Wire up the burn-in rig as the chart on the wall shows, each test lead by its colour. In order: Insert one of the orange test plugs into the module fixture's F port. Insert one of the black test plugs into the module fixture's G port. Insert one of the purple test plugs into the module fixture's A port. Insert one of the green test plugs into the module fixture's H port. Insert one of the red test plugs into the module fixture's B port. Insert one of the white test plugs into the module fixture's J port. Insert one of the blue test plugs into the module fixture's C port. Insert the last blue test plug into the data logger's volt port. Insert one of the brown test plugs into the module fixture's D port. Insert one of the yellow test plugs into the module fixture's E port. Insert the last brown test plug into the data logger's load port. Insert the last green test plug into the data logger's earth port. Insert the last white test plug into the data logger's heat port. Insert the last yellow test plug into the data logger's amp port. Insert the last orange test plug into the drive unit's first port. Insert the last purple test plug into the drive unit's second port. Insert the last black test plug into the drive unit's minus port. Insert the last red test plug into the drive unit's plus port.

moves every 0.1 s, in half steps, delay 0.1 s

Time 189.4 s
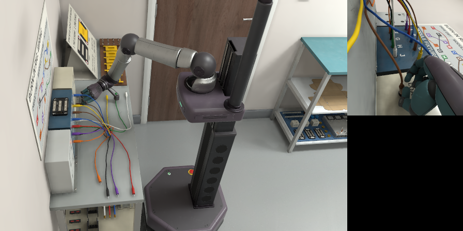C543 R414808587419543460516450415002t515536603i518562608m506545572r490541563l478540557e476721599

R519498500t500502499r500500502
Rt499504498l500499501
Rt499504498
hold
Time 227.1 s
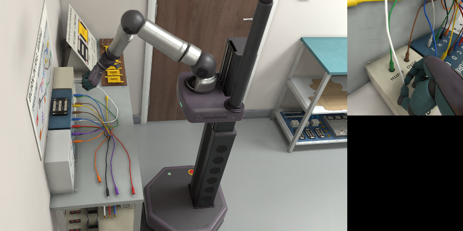C543 R413791608410543509516550415000t518537605i519554606m506544570r490540562l479539556e478681579

R474494495i501495498m500500497r500500497l500500498
Rm500500497l500501498
Rm500500497r500501498l500501498
Rt499507499i501493498m500501498
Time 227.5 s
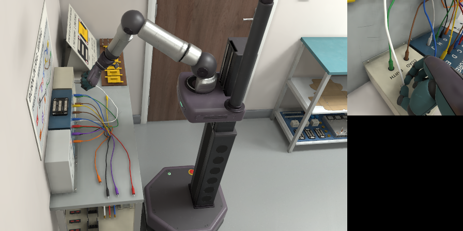C543 R411790607411544509516550415000t519536604i519555606m507544566r491540559l479540553e478682578

Rt499508498i501491497m500501498r499501499l500501499
Rt500509497r499501499
Rl500501499
Rr500501499
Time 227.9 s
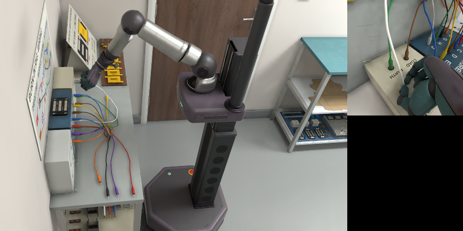C543 R411790607411544509516550415000t519536604i519555606m507545563r490542557l478542551e478681578

R477500495r500501499
hold
R476502494
R473502494
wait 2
Rt500510497i502490496r500501500
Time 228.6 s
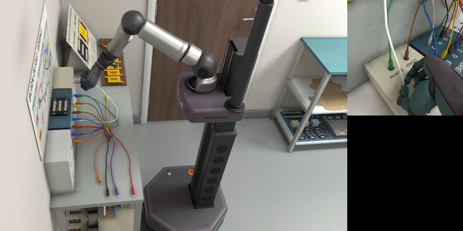C543 R411790607411544509516550415000t519536604i519555606m507545563r490542556l478542551e478682578

hold
hold
hold
R486504500t500507498i500492497
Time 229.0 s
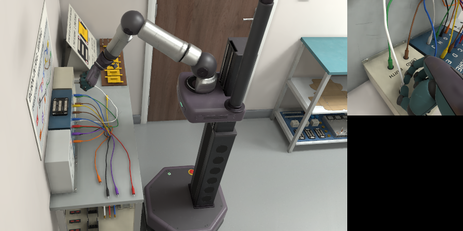C543 R410790607410544509516550415000t519536604i521555606m507545563r490543556l478542551e478682578

R490504501500500500500t500502499i500497499
R494506501502508487500t500499500i500501500
R496506502505516474500t500497501i500503500
R499506502506522461500t500494502i500505501
R504500501507526459500t500492504i499510502m500499505r500498503l500498504
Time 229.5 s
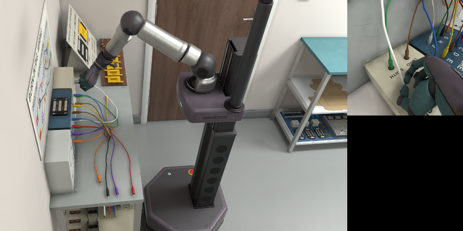C543 R410791607413548512516550415000t519536603i521556605m507545563r490543556l478542551e478681576

R517488497504526469500t500491505i498507502m500498507r500497504l500499503
R533470493498528484500t499496502i498504501m500498507r500498506l501498505
R557456494491534496500t499501500i498501501m500500506l500500503
R570450498486540503500m500501504l500500503
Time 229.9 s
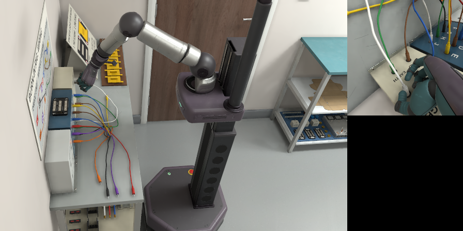C543 R412790607425562524513549414012t518527607i519565607m507543569r490540561l478540555e479678569

R579454504484546506500m500501503r500500502l500500502
R580458509482548505500r500500502
R581464515481550507500r500500502l501500501
R581468519481550507500r500500502l501500501
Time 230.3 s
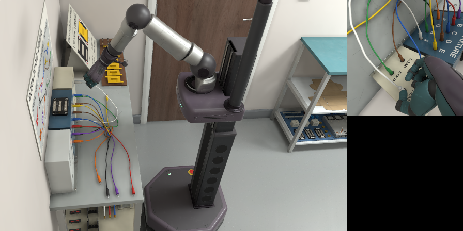C543 R423783607431563536491542410011t517529606i518565608m507543574r490540564l478540558e486667567

R577476522483550508500
R571484523483550508500l500499501
R562496522483550508500
R553508521483552508500
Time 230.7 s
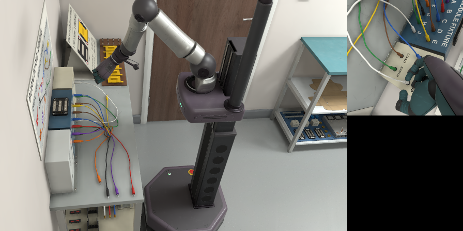C543 R434779610438564546468533411010t517529606i518565608m507543574r490540566l479540559e491660568

R546520518483552508500
R537530517481550507500
R528542516481550507500
R519552515483550508500
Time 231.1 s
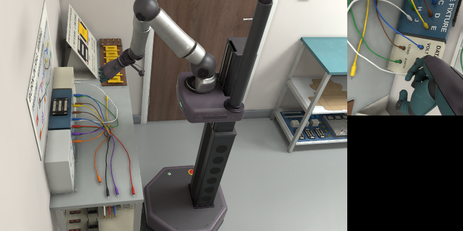C543 R443781614451567556441522422010t517529606i518565608m507543574r490540566l479539559e491660569

R511566512483550508500
R503574509483550508500
R498582511483550508500
R496588509483550508500
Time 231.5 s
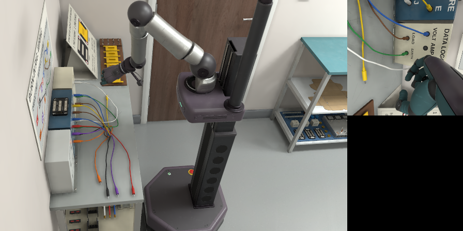C543 R445791617465572560421512440010t517529606i518565608m507543574r490540566l479539559e485668570

R496596509483550508500
R496600509483550508500
R497598508486542507500
R499586504489534505500
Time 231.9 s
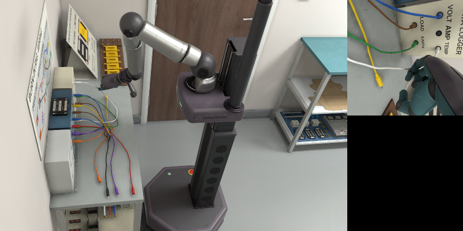C543 R445806618478576561407504462010t517529606i518565608m507543574r490540566l479539559e478681570

R501560503493520503500
hold
hold
hold
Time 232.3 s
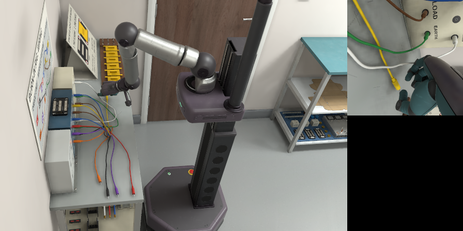C543 R445817619485579560403500476010t517529606i518565608m507543574r490540566l479539559e474691570

hold
hold
R496514499500504500500t500502499i500498499
R493530500t501507498i501493497m500500498r500500498l500501498
R491540499500504500500t500503499i500497499m499500500r500500499l501500500
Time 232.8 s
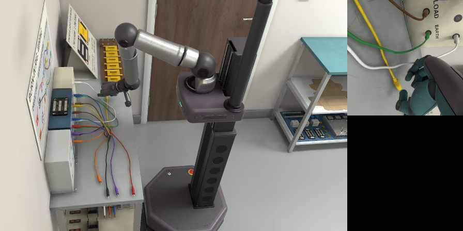C543 R445817619486579560403500476010t517529606i518565608m507543574r490540566l479539559e474692570

R494538501t500507498i501494498m500500498r500500498l501500498
R497526501500502500500t500499501i500499501m500500501r500500501l500500501
Rt501503499i501495499m500500498r500500499l500500499
Rt500496502i499503502m500500502r500500502l500500502
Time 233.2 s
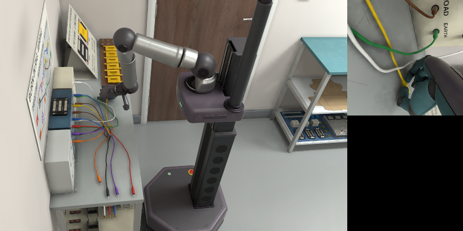C543 R443823619487579560402500479001t518535605i518560606m506543572r490540564l479539558e472697569

Rt500496502i499504502l500500501
Rt500495503i499505503
R503504499i499506503
Rt500496502
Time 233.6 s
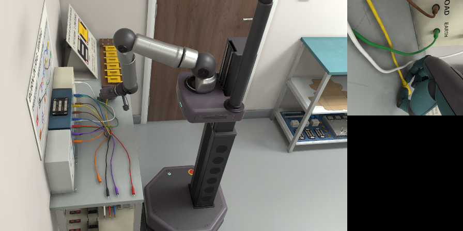C543 R443824619487579560402500479004t517533605i518560606m506543574r490540566l479539559e472698569

Rt500501502i500499503
Rt500503501i500497502
Ri500496501
Rt501504499i501495500
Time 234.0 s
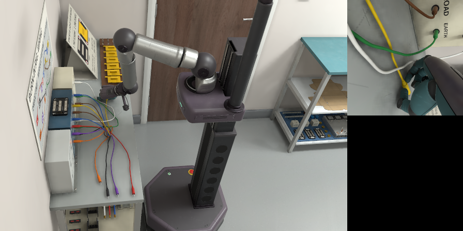C543 R443823618487579560402500479004t517533607i518560608m506543574r490540566l479539559e472697569

Rt501499499i501495500
Rt501502498i500497499m500500499r500500499
Rt501506497i501494497m500500497r500500497l500500498
Rt502510495i502491495l501500497
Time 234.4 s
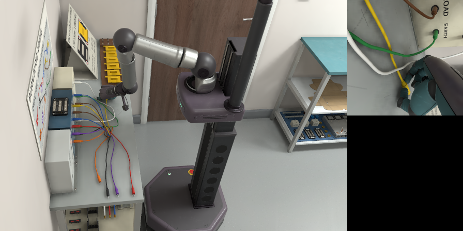C543 R442823618487579560402499479002t517534606i518558608m506543574r490540566l479539559e472697569

Rm500500497r500500497
Rm500500497r500500497l501501497
Ri501491496m500500497r500500497
Rm500500497r500500497l500500498
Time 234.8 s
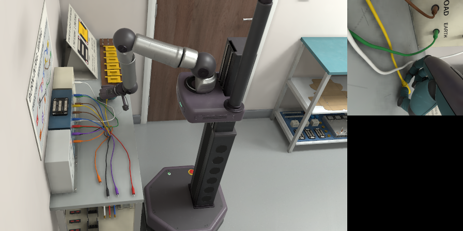C543 R443823619487579560402500479001t517535606i519558607m506543570r490540562l479539556e472697569

Rm500500497r500500497l500500498
hold
Rm500500497r500501498l500501498
R506504502
R509488501500494500500
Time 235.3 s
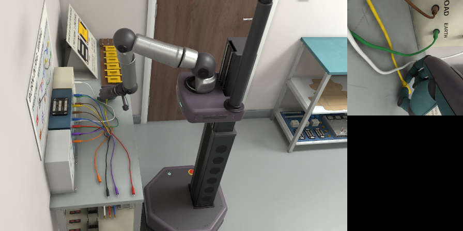C543 R443823619487579560402500479001t517535606i518558607m507543566r490540558l479540553e472697569

R513470499500484500500m500501498r499501499l500501499
R518444495500472500500
R522424488500460500500t500507497i501494497m500501499r500501499l500501499
R530416479500454500500t500504498i501496499r500501499
